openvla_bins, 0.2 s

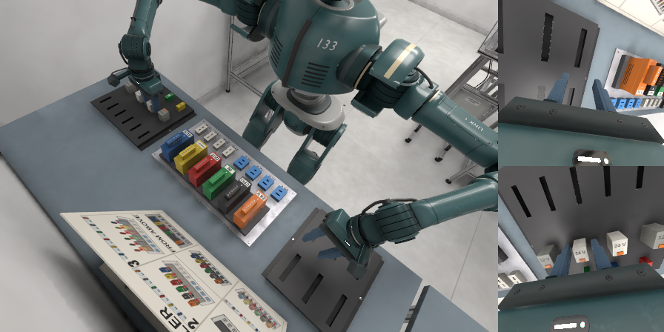R -326 -205 859, -11 54 84, -74 -61 29, 38. L 161 194 620, -52 44 73, -66 -75 -1, 46. Base. Camera 668, 11 -53 -84

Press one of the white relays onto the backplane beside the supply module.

128 127 129 128 128 128 0 128 128 128 128 128 128 106 128 128 128
